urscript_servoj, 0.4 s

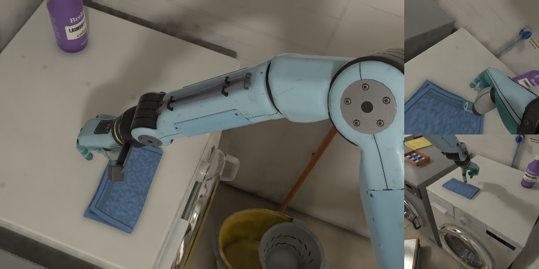R joints 7 49 35 99 -49 7 12, 847 200 894, 1 0 -100, 71 71 1, 23, tips 15 20 124, 15 73 126, 6 43 74, -10 41 66, -21 39 60. Torso joints 641. Camera 391 271 1754, 43 -29 -85, -41 -90 10
servoj([0.1262, 0.8625, 0.6039, 1.7329, -0.8527, 0.1145, 0.2007])
rq_move(193)
set_thumb([0.015, 0.020, 0.124])
set_index([0.015, 0.073, 0.126])
set_middle([0.006, 0.043, 0.074])
set_ring([-0.010, 0.041, 0.066])
set_little([-0.021, 0.039, 0.060])
set_torso([0.641])

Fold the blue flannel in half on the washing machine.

servoj([0.3869, 0.7694, 0.8633, 1.8287, -0.8413, 0.2526, 0.1282])
set_index([0.015, 0.074, 0.126])
set_ring([-0.010, 0.040, 0.066])
set_little([-0.022, 0.040, 0.059])
